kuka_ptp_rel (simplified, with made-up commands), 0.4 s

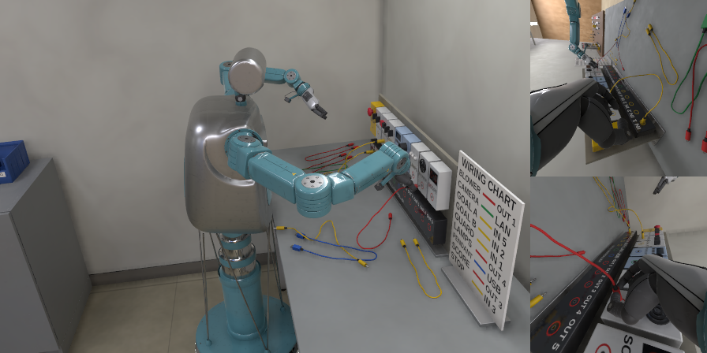R joints 86 61 -73 96 104 -49 -77, 594 -258 181, 60 1 -80, -1 100 0, 3, tips 18 33 107, 19 56 108, 7 45 62. L joints 51 106 -44 124 134 -37 -100, 435 354 229, 67 1 -74, -2 100 0, 12, tips 18 -28 106, 18 -66 107, 6 -44 74. Torso joints 273. Base. Camera 87 -1580 921, 3 90 -44, 99 -8 -9

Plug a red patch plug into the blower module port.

R: PTP_REL {A1 0.13, A2 -1.88, A3 0.34, A4 -2.97, A5 0.55, A6 -0.87, A7 -1.27}
R: GRIP(0.0)
L: PTP_REL {A1 -0.07, A2 -0.13, A3 0.06, A4 -0.12, A5 -0.07, A6 -0.06, A7 0.04}
